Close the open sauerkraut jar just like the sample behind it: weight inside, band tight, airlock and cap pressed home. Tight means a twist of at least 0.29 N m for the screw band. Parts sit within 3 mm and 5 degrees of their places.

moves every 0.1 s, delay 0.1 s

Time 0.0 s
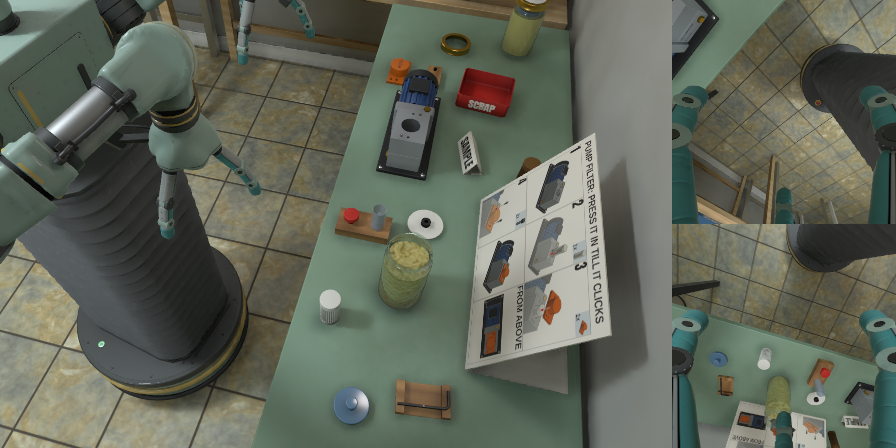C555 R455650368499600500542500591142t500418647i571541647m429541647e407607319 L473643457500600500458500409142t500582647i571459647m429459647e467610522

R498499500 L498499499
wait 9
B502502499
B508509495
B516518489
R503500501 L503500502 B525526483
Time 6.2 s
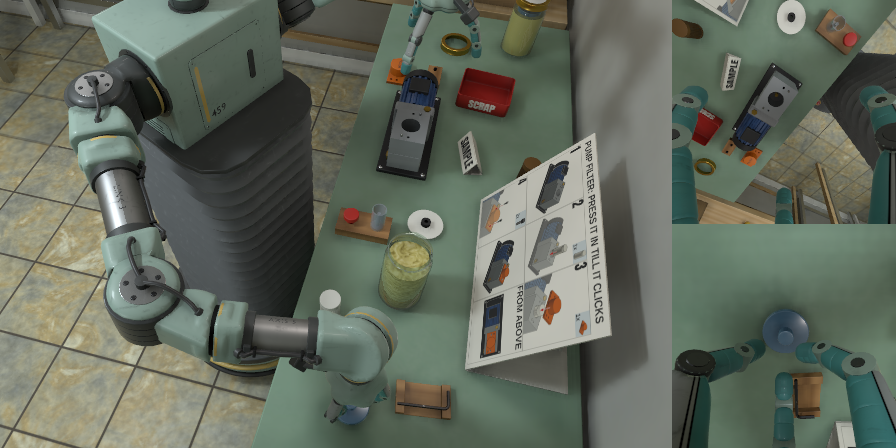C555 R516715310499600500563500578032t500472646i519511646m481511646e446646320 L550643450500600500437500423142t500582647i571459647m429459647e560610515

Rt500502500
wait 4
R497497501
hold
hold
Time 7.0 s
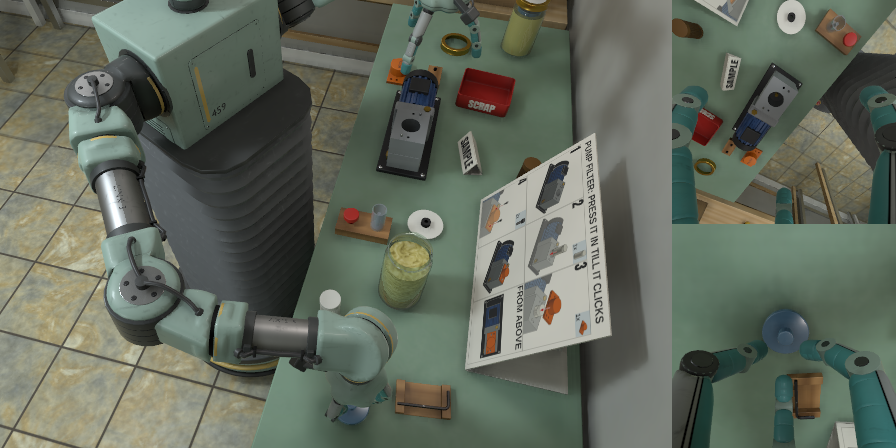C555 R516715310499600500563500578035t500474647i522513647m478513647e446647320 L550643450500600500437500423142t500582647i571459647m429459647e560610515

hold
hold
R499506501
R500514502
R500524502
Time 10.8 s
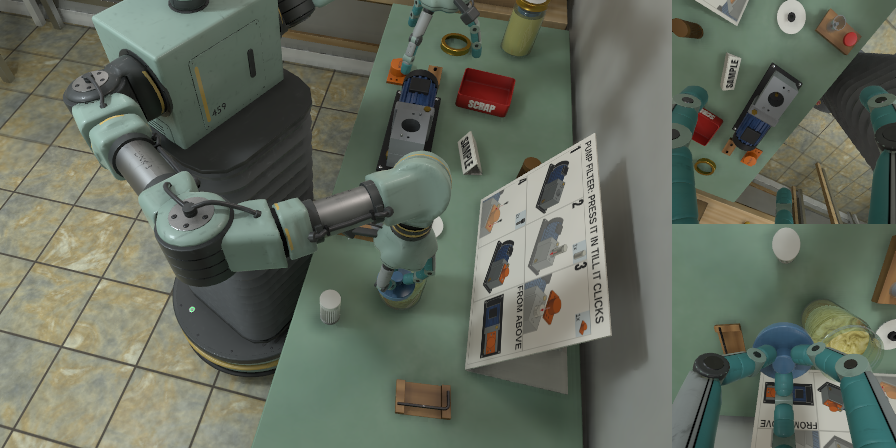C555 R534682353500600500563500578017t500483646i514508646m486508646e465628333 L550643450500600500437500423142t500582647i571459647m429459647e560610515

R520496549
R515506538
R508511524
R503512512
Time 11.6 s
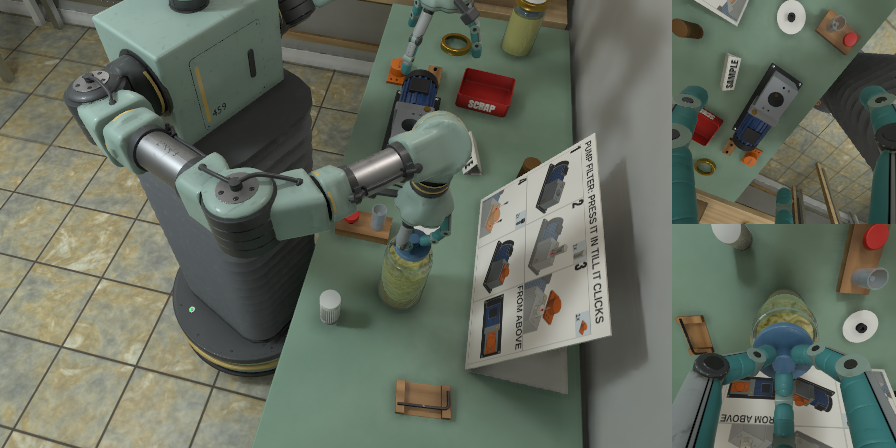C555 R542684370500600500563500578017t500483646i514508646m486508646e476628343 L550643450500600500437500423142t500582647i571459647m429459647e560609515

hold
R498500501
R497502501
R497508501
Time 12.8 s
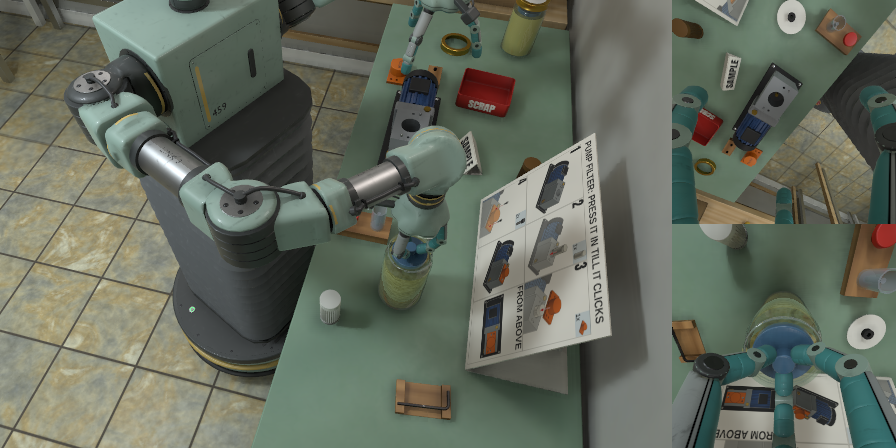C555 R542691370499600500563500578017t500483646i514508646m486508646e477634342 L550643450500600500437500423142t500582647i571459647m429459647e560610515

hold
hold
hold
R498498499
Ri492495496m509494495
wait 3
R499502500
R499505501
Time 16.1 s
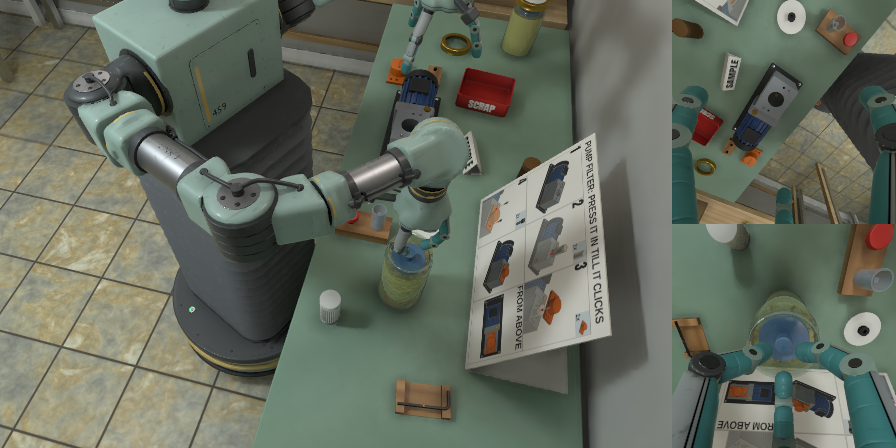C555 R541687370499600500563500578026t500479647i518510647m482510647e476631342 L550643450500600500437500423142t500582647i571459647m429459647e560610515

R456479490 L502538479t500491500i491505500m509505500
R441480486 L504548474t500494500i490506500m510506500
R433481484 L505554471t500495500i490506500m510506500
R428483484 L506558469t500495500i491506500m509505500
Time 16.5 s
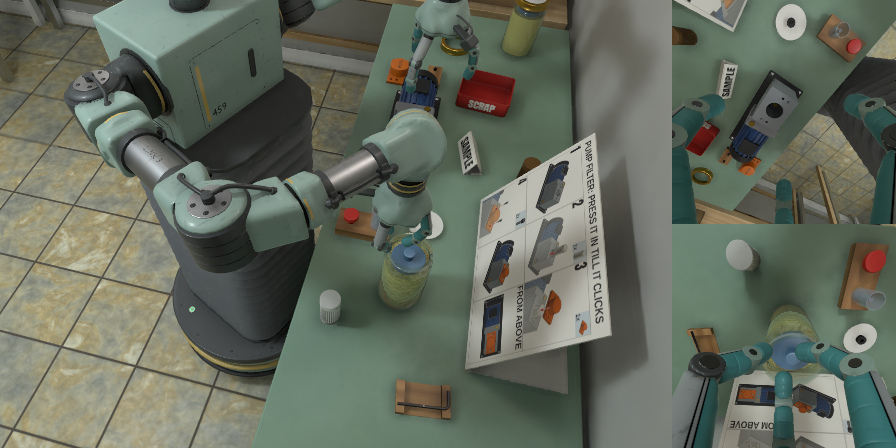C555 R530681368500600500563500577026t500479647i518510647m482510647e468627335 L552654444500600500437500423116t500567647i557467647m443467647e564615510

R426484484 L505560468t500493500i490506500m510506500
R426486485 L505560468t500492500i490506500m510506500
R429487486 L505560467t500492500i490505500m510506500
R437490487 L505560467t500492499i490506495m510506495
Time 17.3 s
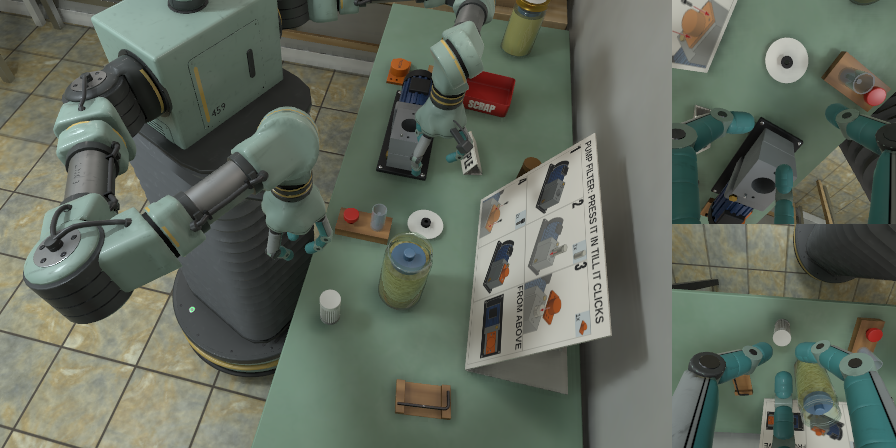C555 R490674359500600500563500578026t500479647i518510647m482510647e433624318 L556693424500600501437500423066t500549647i532482639m468482639e570636492

L506558474t500488489i493504497m507504497
L505550479t500488489i497502499m503502499
L503541484t500490492i498501499m502502499
L501529491t500492497
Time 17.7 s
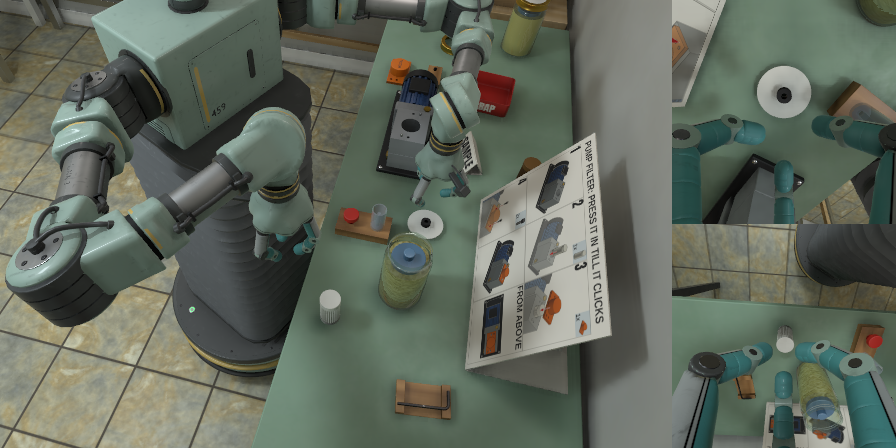C555 R487673358500600500563500577026t500479647i518510647m482510647e430624317 L558712415499600501437500423042t500534636i523487633m477487633e571647484

L501519495t500494499
L500510499t500503503i494503497m506503497
Lt500507502i499501500m501500500
R499499501 Lt500498499
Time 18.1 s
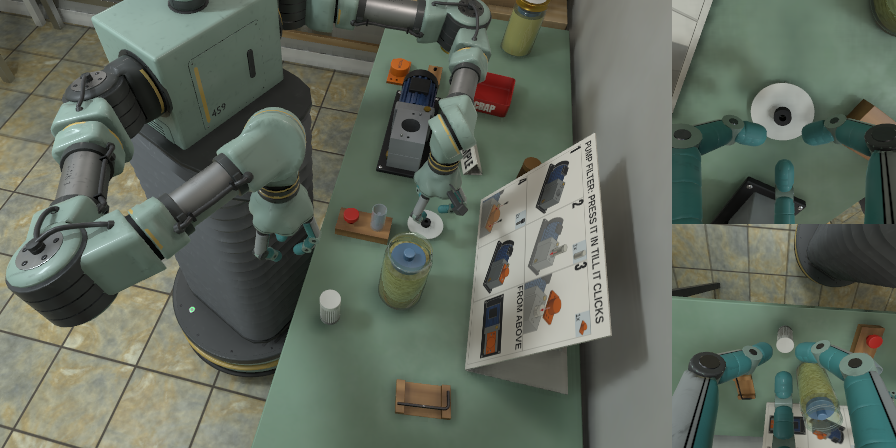C555 R487673358500600500563500578026t500479647i518510647m482510647e430624318 L559720412500600500437500423034t500526633i521488632m479488632e570652481

L499499501t500495498
Li501499501
hold
hold
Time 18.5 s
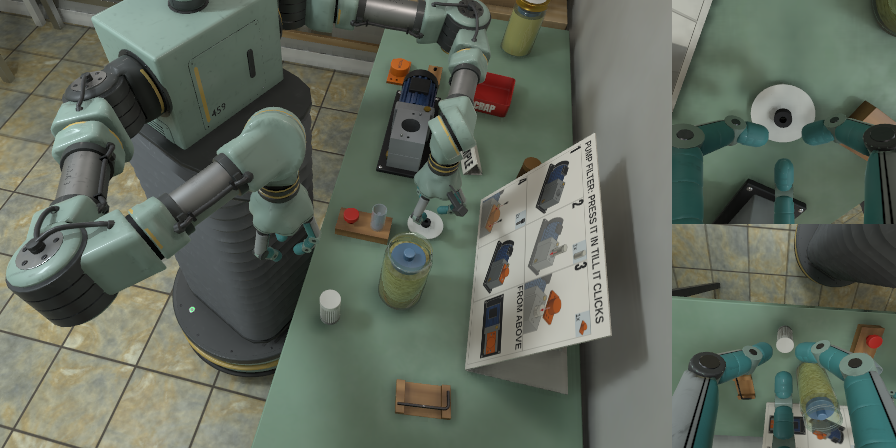C555 R487673358500600500563500578026t500479647i518510647m482510647e430624318 L559721412500600500437500423033t500526633i521488632m479488632e570653481

hold
R499499502 L499497501
L498497502
hold
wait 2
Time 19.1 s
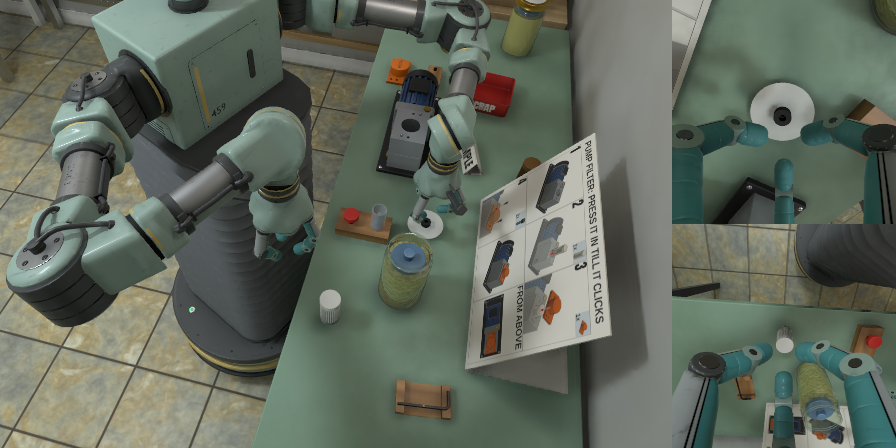C555 R487673358500600500563500578026t500479647i518510647m482510647e431624318 L558720412500600500437500423033t500525633i521488633m479488632e570652481

L500506500
L501514500
L501525500
L500530500
L500529499
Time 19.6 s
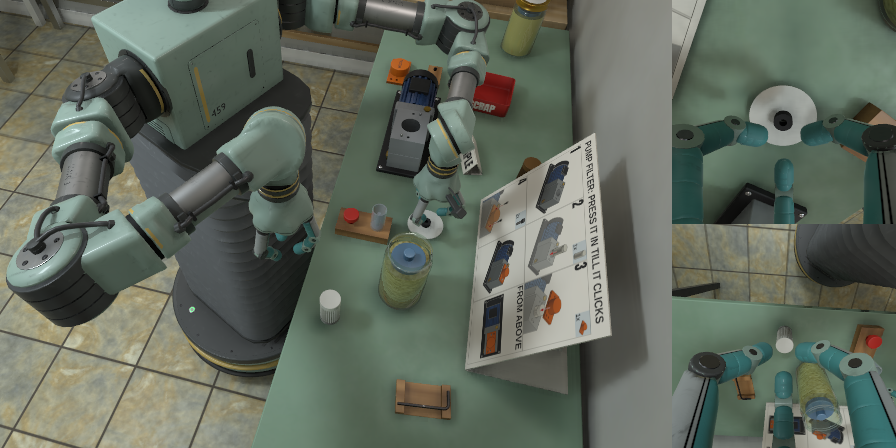C555 R487673359500600500563500578026t500479647i518510647m482510647e431624318 L559724412500600500437500423033t500525633i521488633m479488632e570655481

L499524500
L500516500
L499510500
L499505500
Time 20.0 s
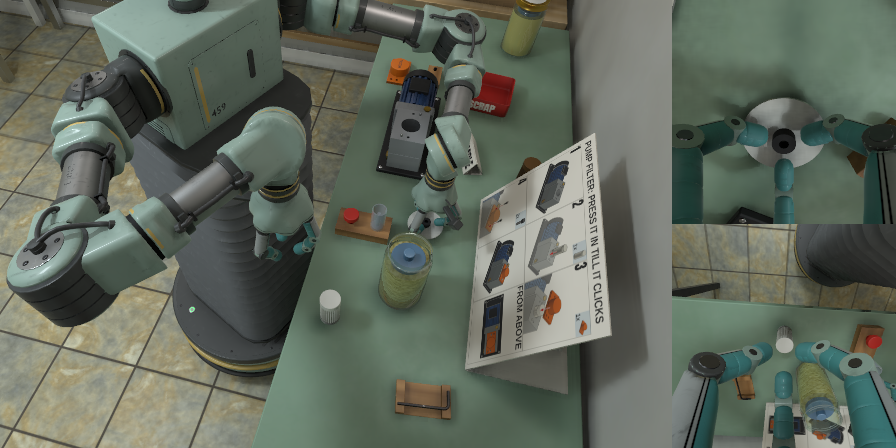C555 R487673358500600500563500578026t500479647i518510647m482510647e431624318 L559733412500600501437500423033t500525633i521488633m479488632e569660480

hold
hold
Lt500496500i497502500m503502500
Li496503500m504502500
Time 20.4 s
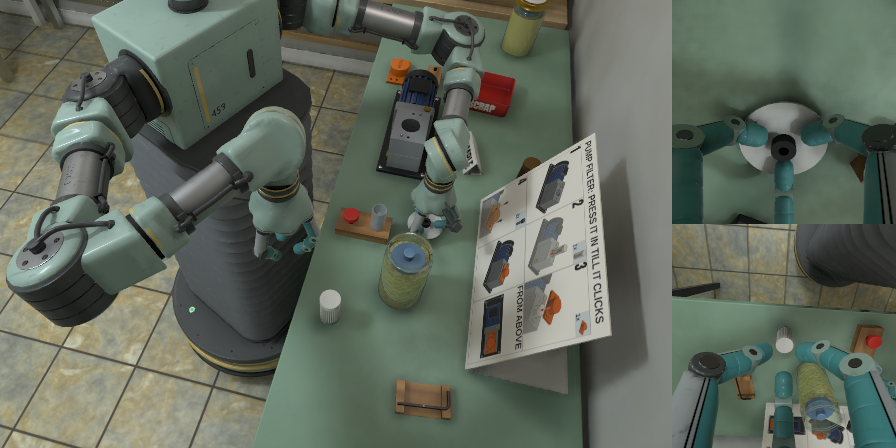C555 R487673359500600500563500578026t500479647i518510647m482510647e431624318 L559734412500600500437500423033t500525633i521488632m479488632e569660480

Lt500496500
L499499501t500496500i496503500m504502500
Li497502500m503502500
Lt500497500m501500500
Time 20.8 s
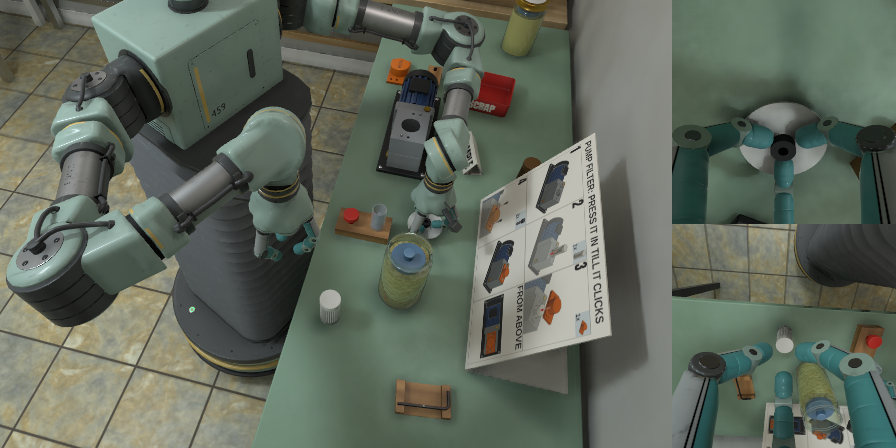C555 R487673358500600500563500578026t500479647i518510647m482510647e431624318 L559734412500600500437500423022t500519633i516491632m483490632e569661480

L499498501t500499499i497502498m503502498
L499491500t500495496i490505493m510506493
L499481500t500495495i490505492
L499465499t500498498i494502497m506503497
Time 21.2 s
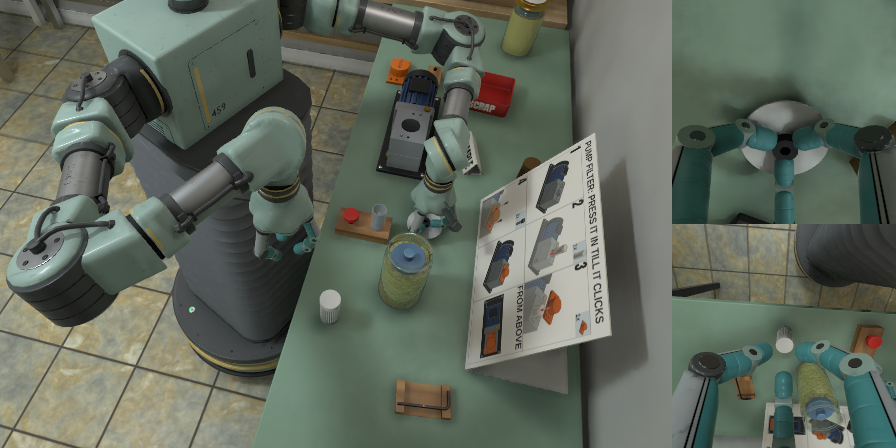C555 R487673359500600500563500578026t500479647i518510647m482510647e431624318 L559734412500600500437500423018t500517632i514493631m485492631e569660480

L499450497e503476496
L497438494i496502498
L495431490m505502497
L491429483t500499499i497501498
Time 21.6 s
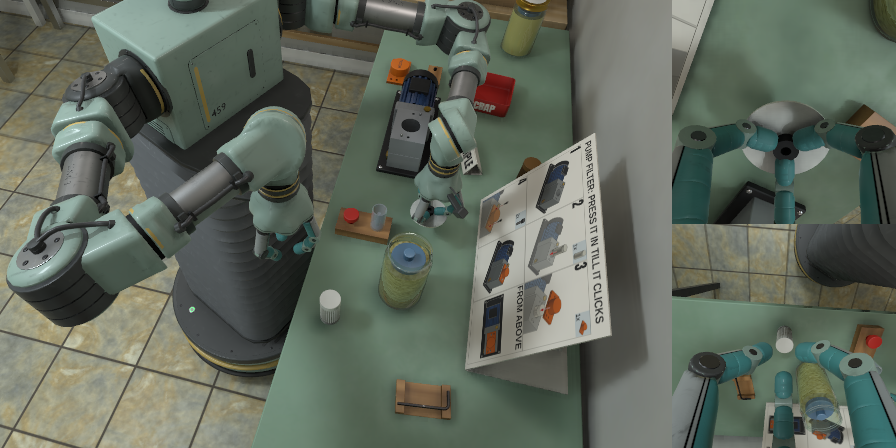C555 R487673359500600500563500578026t500479647i518510647m482510647e431624318 L559718411500600500437500423017t500517631i514493631m485492631e570653480

L489431475m504501498
L485437465i497501499
L481444457m503501498
L477454449
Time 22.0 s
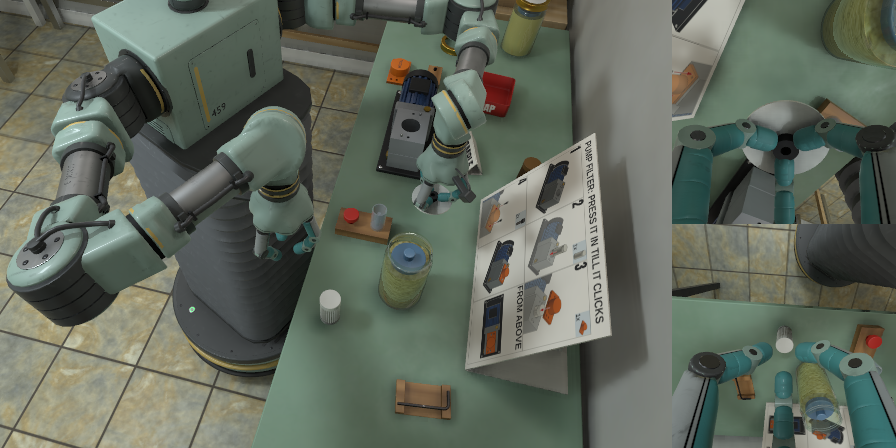C555 R487673359500600500563500578026t500479647i518510647m482510647e431624318 L555697402500600500437500423017t500518631i514493631m486492631e569640473

L475463443t500499500i497501498
L473474439
L472483439
L475495447
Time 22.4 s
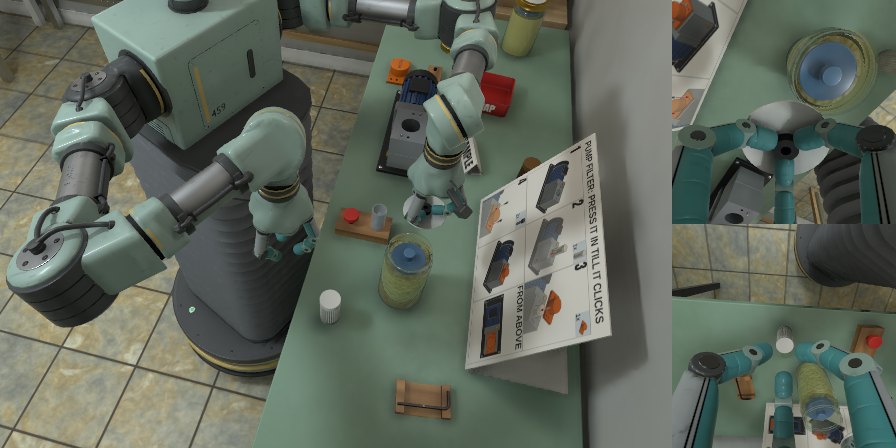C555 R487673358500600500563500578026t500479647i518510647m482510647e431624318 L548686384500600501437500423018t500518631i514493631m485492631e564631455

L480503458t500498499
L488509475499500499500i496502498m504502498
L494511489i497501498m503501498
L498508498t500499499
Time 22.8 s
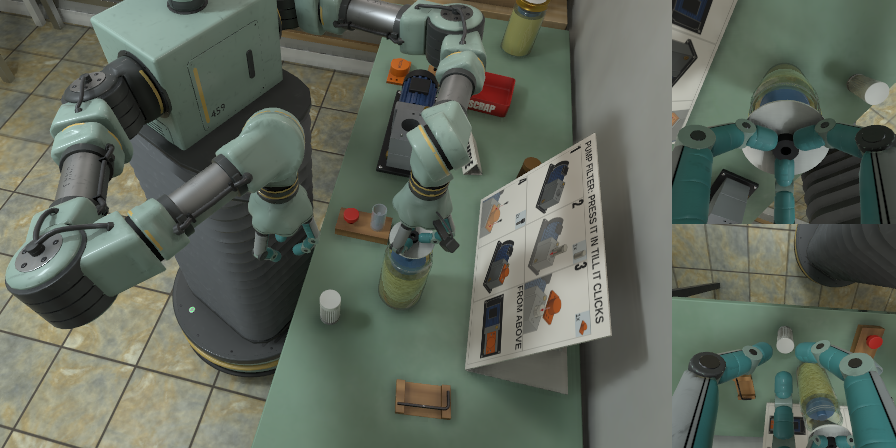C555 R486673358500600500563500578026t500479647i518510647m482510647e431624318 L541687370500600501437501423018t500518631i514493631m485492631e556630440

hold
hold
Li497502498m503502498
Lt500498499
hold
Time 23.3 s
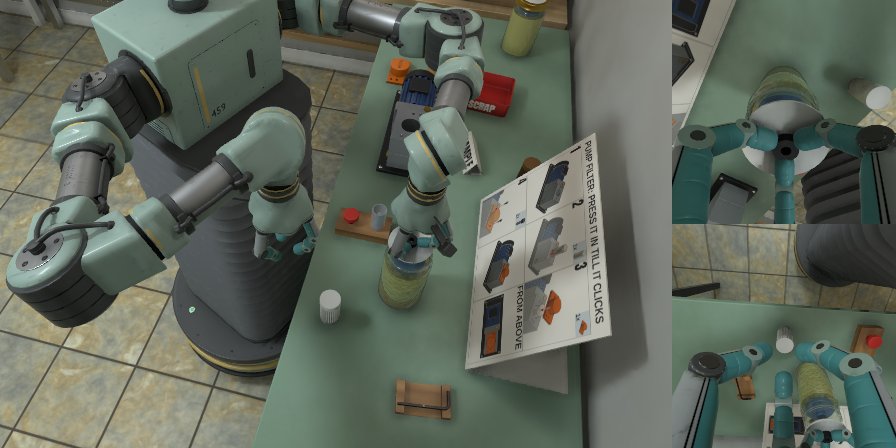C555 R487673358500600500563500578026t500479647i518510647m482510647e431624318 L541689370500600500437500423018t500518631i514493631m485492631e555632439

L501500502m504502498
L502504502
L503507502
L502508502e500511497
L501506502
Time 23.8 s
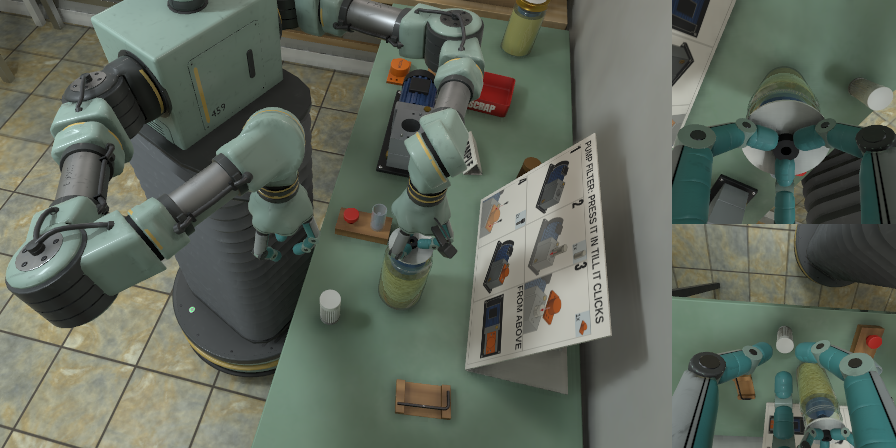C555 R486673358500600500563500578026t500479647i518510647m482510647e431624318 L542690370500600500437500423018t500518631i514494631m485492631e556633439

hold
L499501502
hold
hold
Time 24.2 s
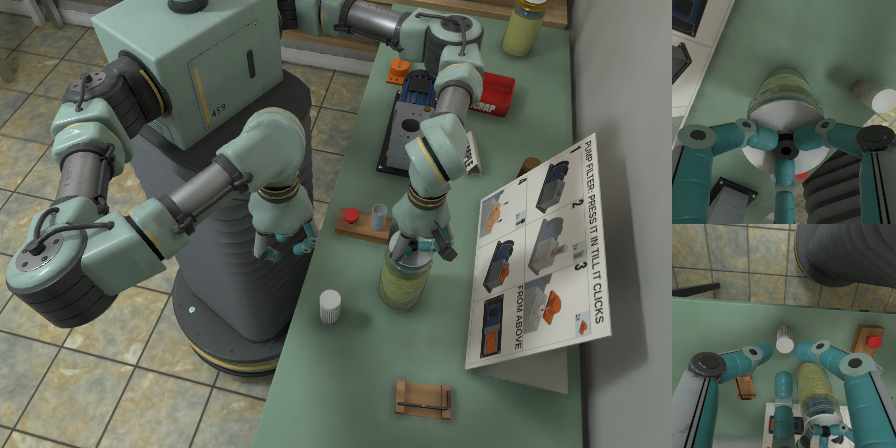C555 R486673358500600500563500578026t500479647i518510647m482510647e431624318 L542692370500600500437500423018t500518631i514494631m485492631e556635439

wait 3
L500499502
hold
Lm503502498
hold
hold
L500500502
L500501503
L500503503
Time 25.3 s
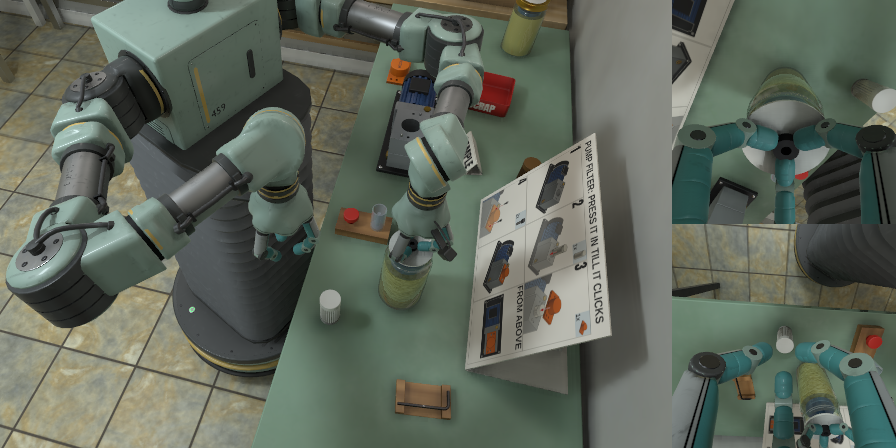C555 R486673358500600500563500578026t500479647i518510647m482510647e431624318 L542692370500600500437500423018t500518631i514494631m485493631e556635440

L500504502
L500505502
L499505502
L499504502
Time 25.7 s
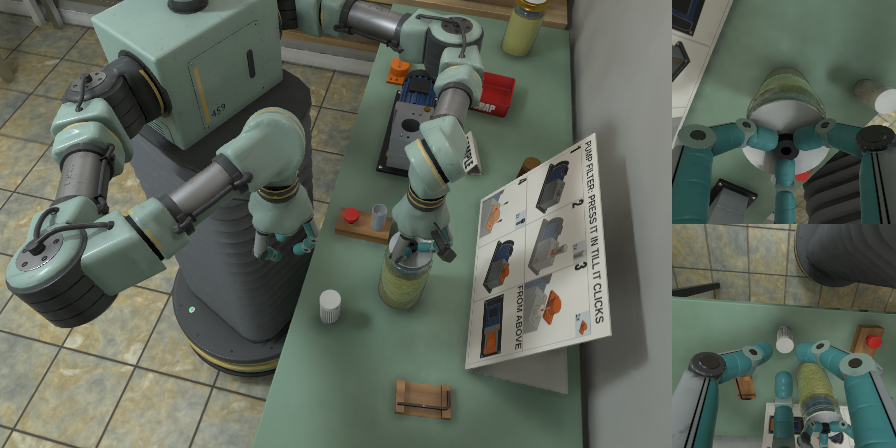C555 R486673358500600500563500578026t500479647i518510647m482510647e431624318 L542693370500600500437500423018t500518631i514494631m485493631e556636440

hold
Lm504502498
Lt500497499i495503498m505502498
Lt500496498i494503496m506503497
hold
Lt500498499i497502498m503502498
L500500502t500501500i500500501m500500501
L500499501t500502500i502499500m499499500
Lt500503500i503498500m497498500
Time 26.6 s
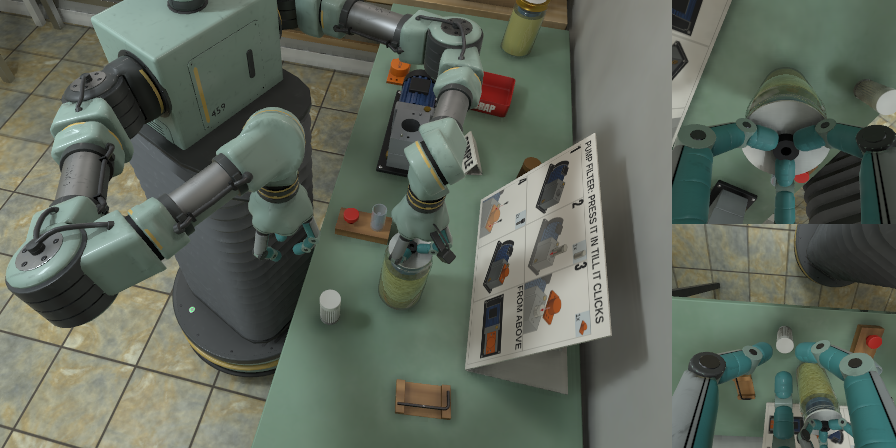C555 R486673358500600500563500578026t500479647i518510647m482510647e431624318 L542694370500600500437500423018t500518631i514494631m485493631e556637440

L499498501t500504500i504498500m496498500
Lt500504500i504498500m496498500
L499493502t500509503i507495501m493496501
L499485502500499500500t500512505i513491507m487492507
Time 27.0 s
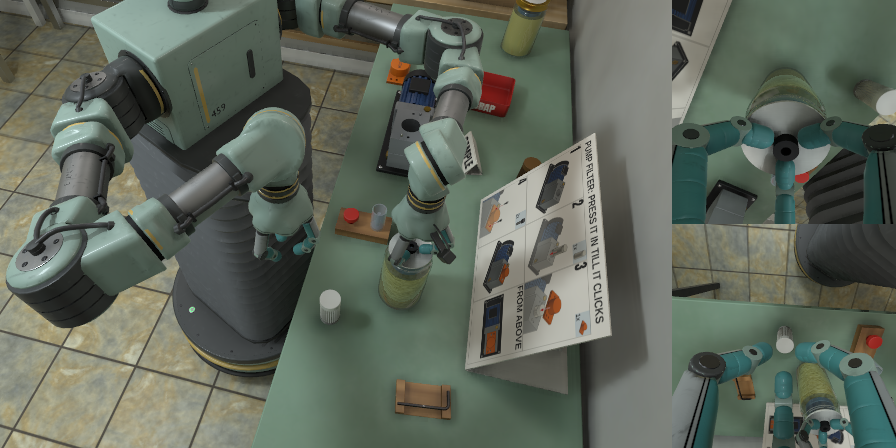C555 R487673358500600500563500578026t500479647i518510647m482510647e431624318 L542694370500600500437500423025t500522631i518492631m482491631e556637440

L501475509500496500500t500515512i518488515m482489515
L505467521500491500500t500524513i524485514m477486514
L510466537500486500500t500527510i519488508m481488508
L515472554500481500500i516490503m484490503
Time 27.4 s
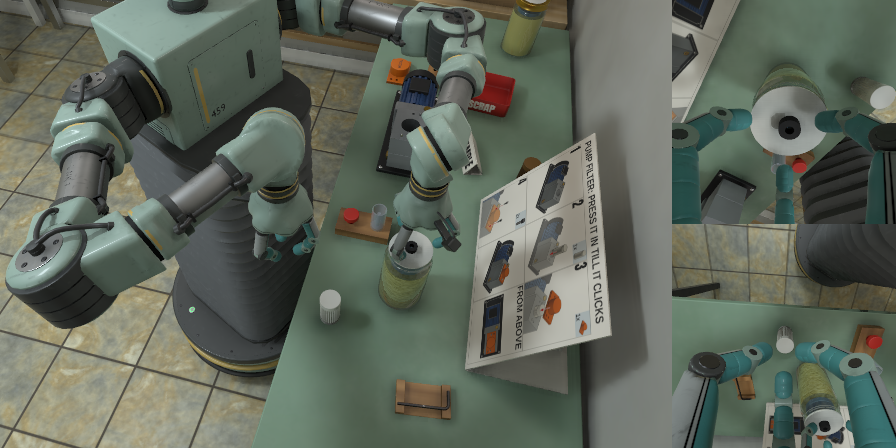C555 R486673358500600500563500578026t500479647i518510647m482510647e431624318 L542688372500600500439501421066t500540642i536480644m464480644e557633441

L517480566500479500500
L518488573500478501500
L518494575500478501500e522508567
L517498575500478501500
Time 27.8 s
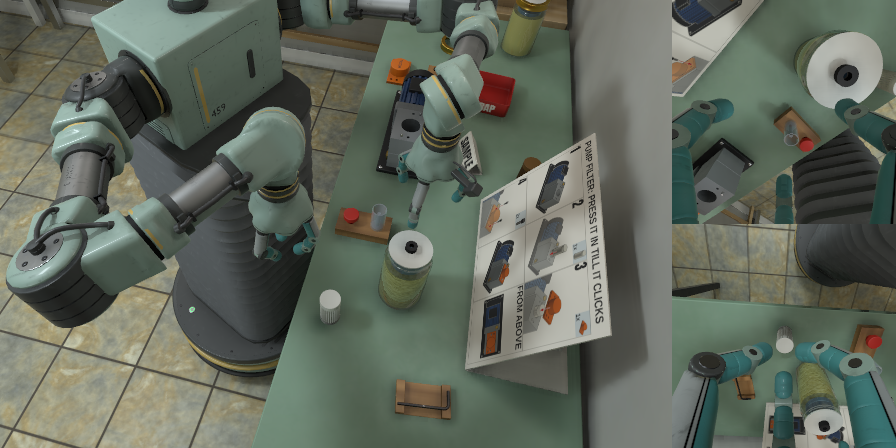C555 R487673358500600500563500578026t500479647i518510647m482510647e431624318 L548681393500600500460500408103t500560647i551470647m448470647e564629459

L517500575501477500500
L517501575501477500500
L518501575501477500500
L518502574501478500500
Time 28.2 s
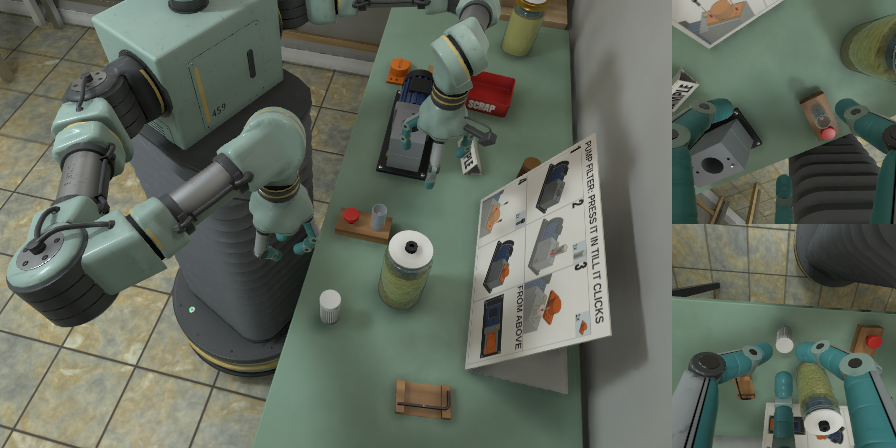C555 R487673358500600500563500578026t500479647i518510647m482510647e431624318 L554681414500600500482500402104t500560647i552470647m448470647e570632482

L519501574501478500500
L519502574501478500500
L519502574500478500500
L518503575500478500500
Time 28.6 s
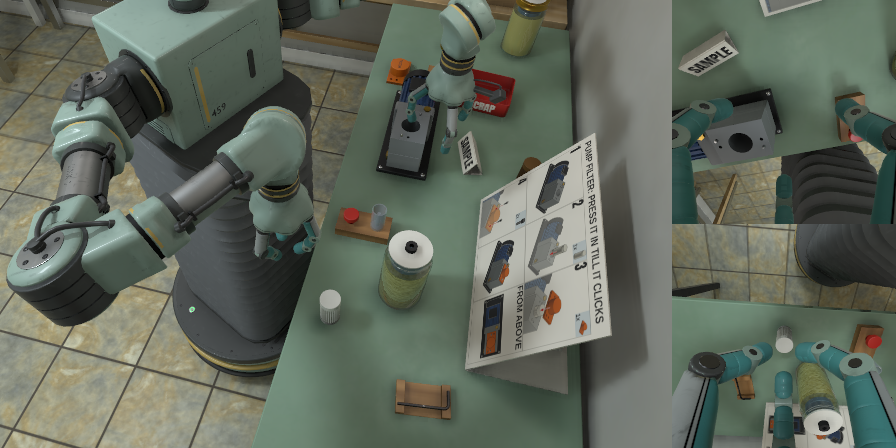C555 R487673359500600500563500578026t500479647i518510647m482510647e431624318 L561682440500600500509500400104t500560647i552470647m448470647e569634506

L517504575500478500500
R499499500 L517505575501478500500
L517507574501478500500
L517508572501478500500
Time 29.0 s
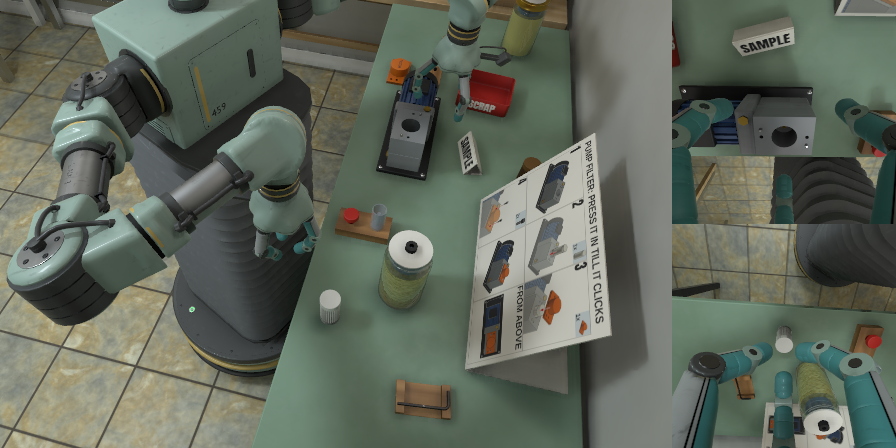C555 R487673359500600500563500578026t500479647i518510647m482510647e431624318 L567684464500600500533500406104t500560647i552470647m448470647e560637530

L517510572500478500500
L517512572500478500500
L517513572501477500500
L517515572501477500500
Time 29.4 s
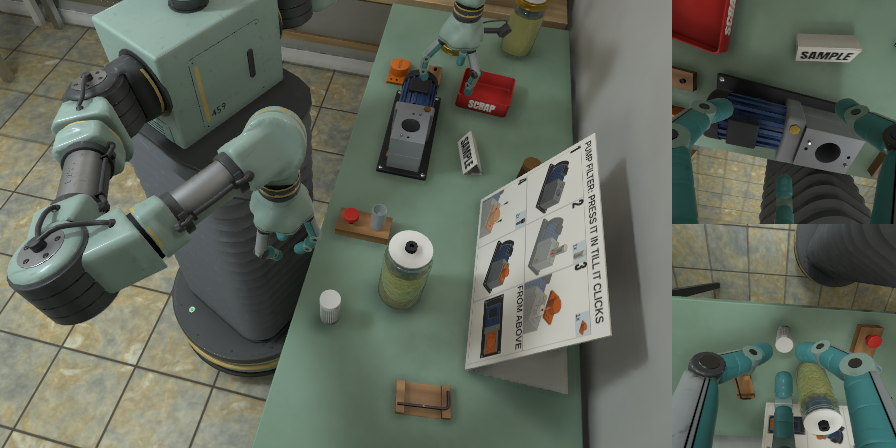C555 R487673359500600500563500578026t500479647i518510647m482510647e431624318 L573687487500600499555500417104t500560647i552470647m448470647e548641549

L517516572501477500500
L517517571501478500500
L517517571501478499500
L517518572501478499500e470504520
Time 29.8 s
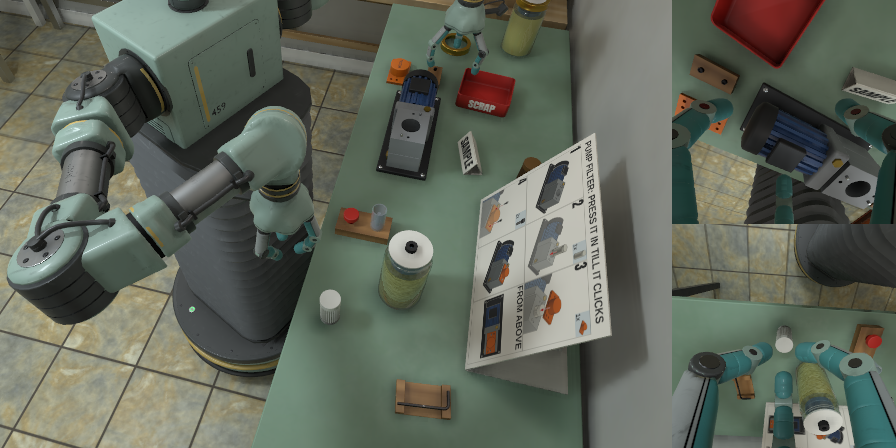C555 R487673359500600500563500578026t500479647i518510647m482510647e431624318 L579693510499600500574501433104t500560647i552470647m448470647e535643561

Re501501500 L517518572500478499500e474505517
L517519572500478499500e479506512
L517518571500478499500e484505509
L516519571501478500500e488504506
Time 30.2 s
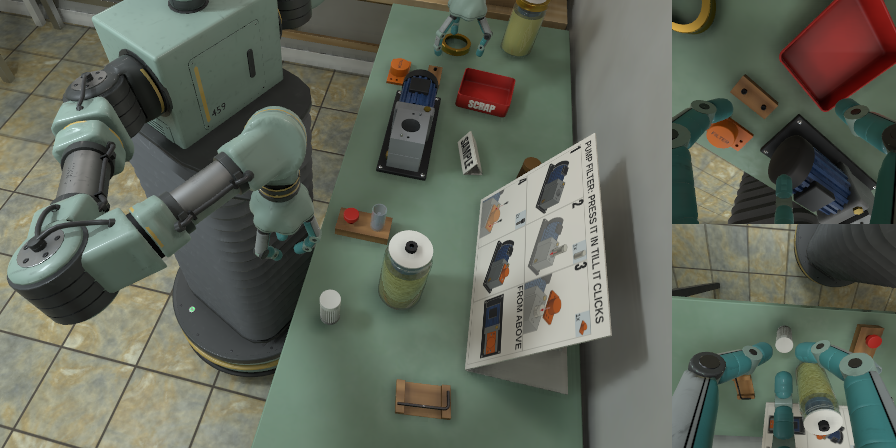C555 R487673359500600500563500578026t500479647i518510647m482510647e431624318 L586699533499600499588500453104t500560647i552470647m448470647e525645568

L516519570501478500500
L516519571501477500500
L516519570501478499500
L516520570501478499500
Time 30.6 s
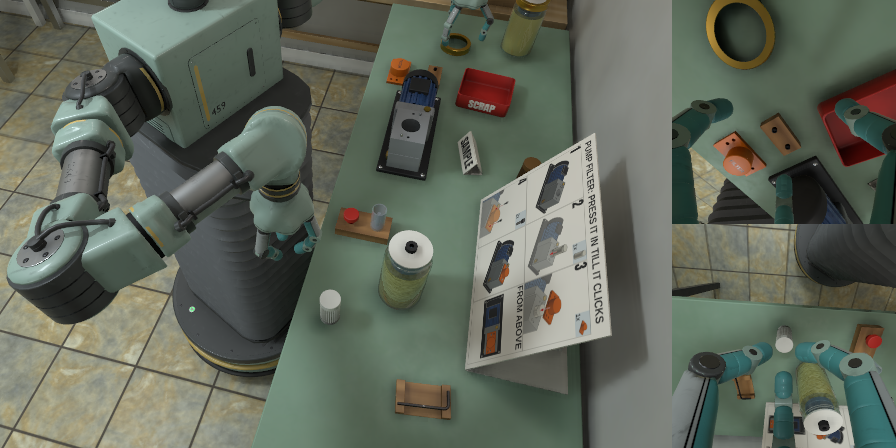C555 R487673359500600500563500578026t500479647i518510647m482510647e431624317 L591706555499600499597501476104t500560647i552470647m448470647e522646569

L515522563501480499500
L512522553501483499500e519507488
L509520537501488499500e517507489
L505516521
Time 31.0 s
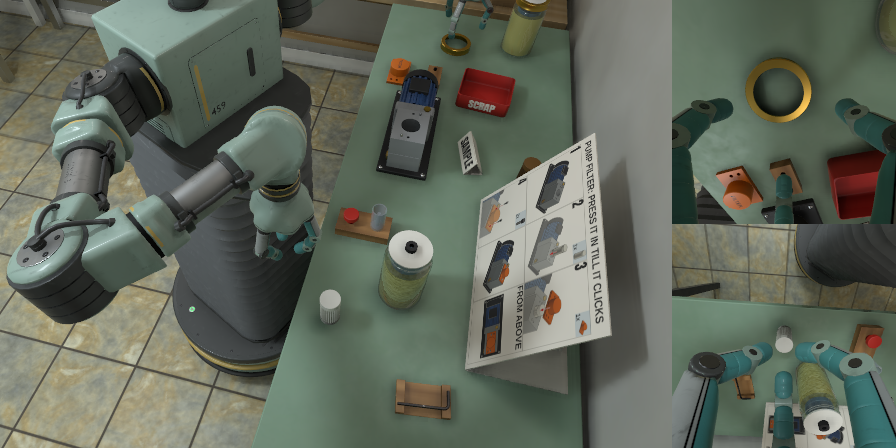C555 R487673359500600500563500578026t500479647i518510647m482510647e431624317 L596714575499600499600501498104t500560647i552470647m448470647e526646567

L502511509
hold
hold
hold
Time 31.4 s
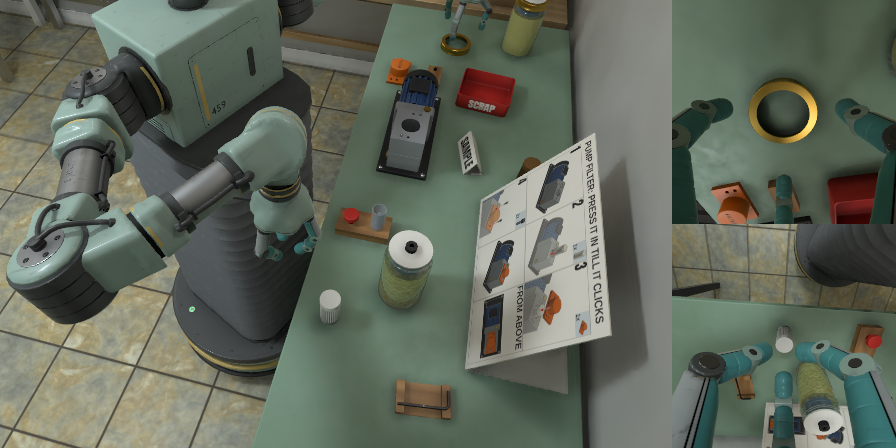C555 R487673359500600500563500578026t500479647i518510647m482510647e431624317 L598718579499600500600501501104t500560647i552470647m448470647e529648565

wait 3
L497498498
L497498497
hold
hold
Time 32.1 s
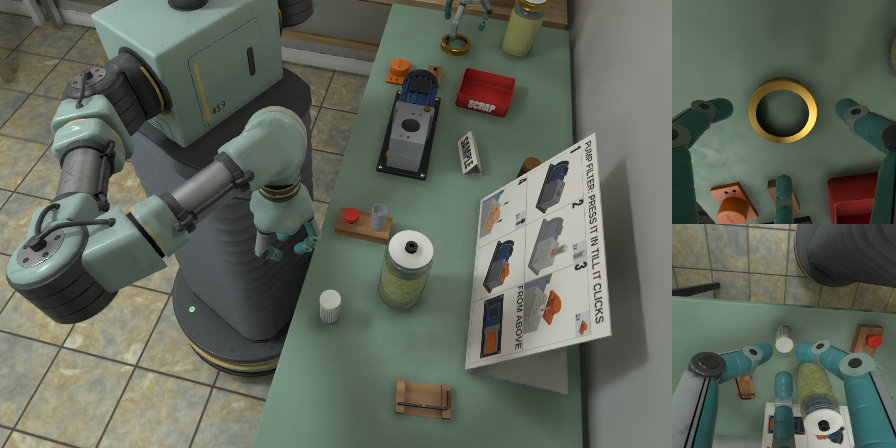C555 R487673359500600500563500578026t500479647i518510647m482510647e431624317 L597718579500600500600500501104t500560647i552470647m448470647e529648566

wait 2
Lt500502500i502499500m498499500
Lt500508502i507496501m493496501
Lt500515502i514492501m486492501
Lt500518500i516491500m484490500
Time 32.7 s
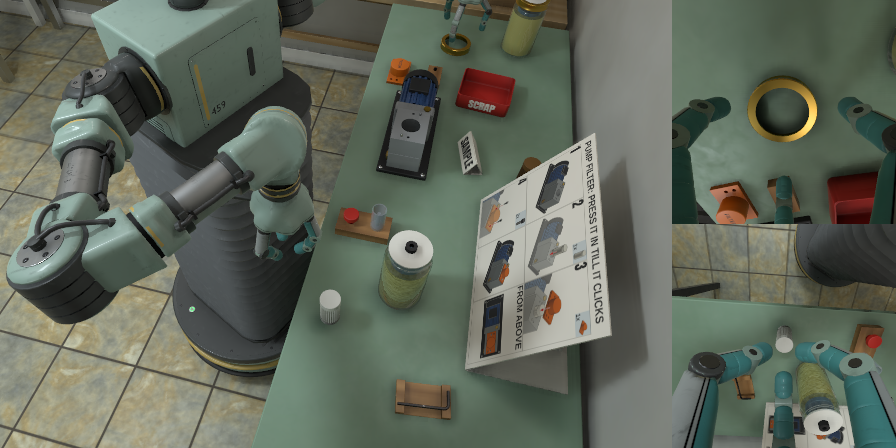C555 R487673359500600500563500578026t500479647i518510647m482510647e431624317 L597718578500600500600500501109t500563647i554469647m446469647e529648566

Lt500512499i512493499m488493499
Lt500508499
Lt500505498
Lt500502500
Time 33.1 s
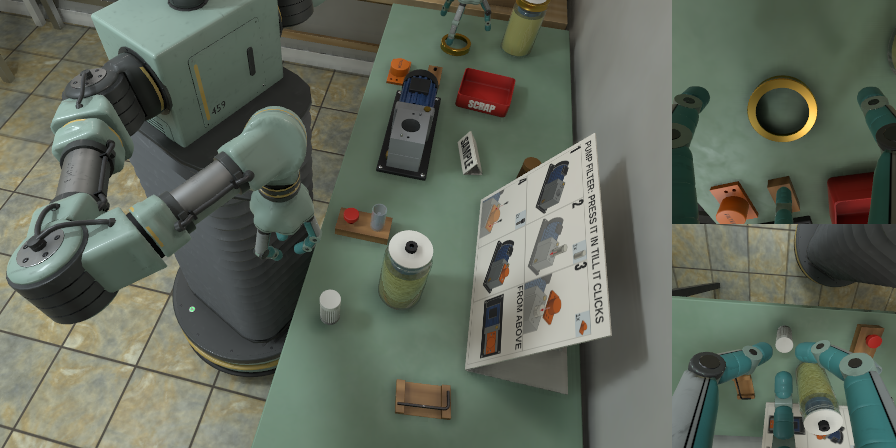C555 R487673359500600500563500578026t500479647i518510647m482510647e431624317 L597718578500600500600500501142t500581647i570459647m430459647e529648566

Lt500498500i499501500m501501500
L498503500t500488500i492505500m508505500
L498510501t500488500i490506500m510506500
L497520502t500490499i491505499m509505499
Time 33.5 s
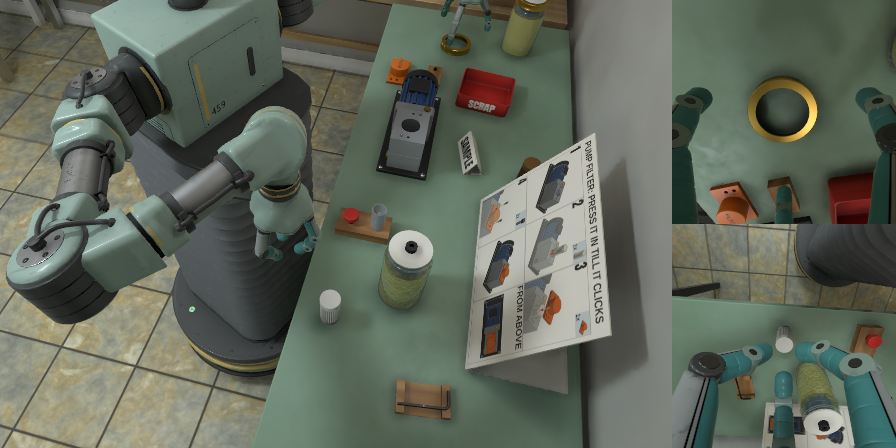C555 R487673359500600500563500578026t500479647i518510647m482510647e431624317 L597718578500600500600500501142t500579647i568461647m432461647e529648566

L497528502t500493499i491505499m509505499
L497529502t500494500i491505500m509505500
L498526501t500499500i496502500m504502500
L498518501i495503500m505503500
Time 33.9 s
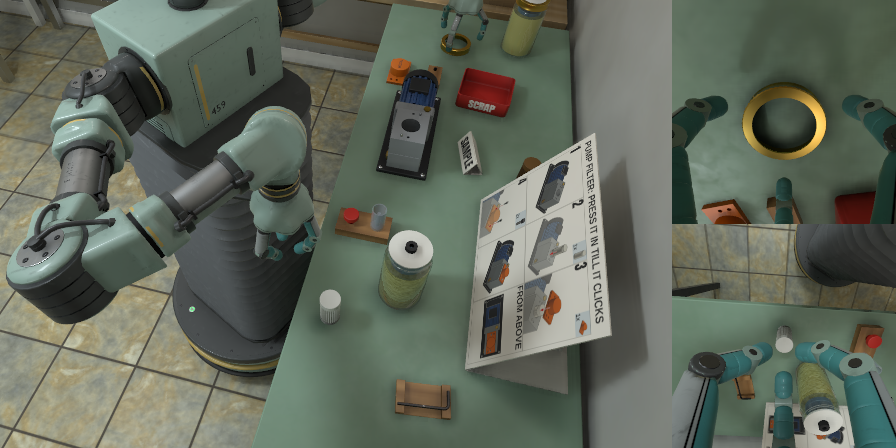C555 R487673359500600500563500578026t500479647i518510647m482510647e431624317 L597727579499600500600501501112t500566647i555469647m445469647e530649564

L499511500t500499500i496502500m504502500
Lt500496500
Lt500494500i495503500m505503500
L498499499t500494500
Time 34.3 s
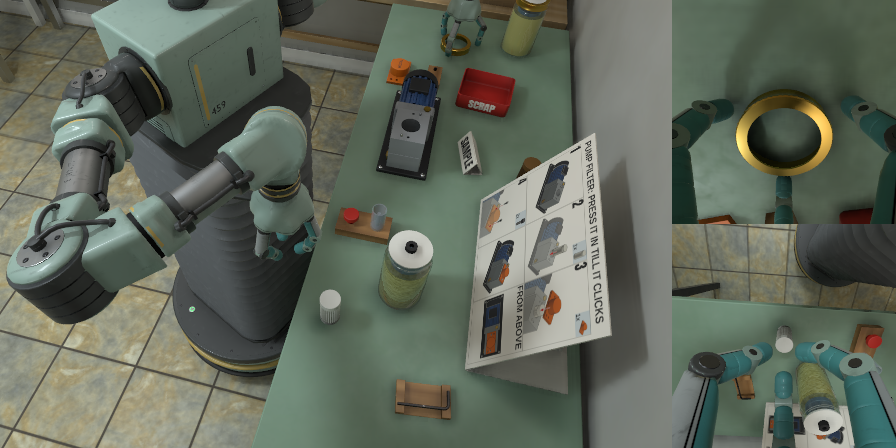C555 R487673359500600500563500578026t500479647i518510647m482510647e431624317 L597731579500600500600500501106t500565647i551471647m449471647e532649563

Lt500495500i496503500m504503500
Lt500496500i496503500m504503500
L498498500t500496500i495503500m505503500
Lt500496500
